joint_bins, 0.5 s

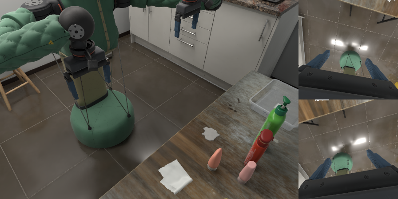R joints 91 62 -70 119 100 -108 59, 643 -322 1020, 0 0 -100, -2 -100 0, 110. L joints 82 48 -58 123 100 -115 76, 610 194 1033, 0 0 -100, 0 -100 0, 110. Torso joints 510. Camera 1149 -548 1461, -52 50 -69, 69 72 0

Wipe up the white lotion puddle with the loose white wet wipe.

125 100 120 86 109 131 115 255 128 127 130 128 129 126 129 255 125
